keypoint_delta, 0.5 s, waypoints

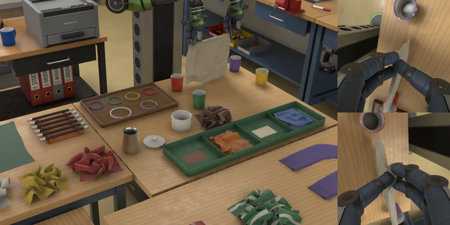R 122 772 1978, -14 96 24, -50 -28 82, 0, tips 0 -8 145, 12 5 147, -12 4 146. L 307 758 2090, -14 96 24, 60 27 -75, 0, tips 0 8 144, 12 -2 145, -12 -3 146. Base. Camera 1003, 1 50 86, 100 -1 0

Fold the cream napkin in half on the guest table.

R528527452492495515492492514t500517491i500486493m500488494 L529522452491497516492494515t500485492i500510495m500512494 B500500500
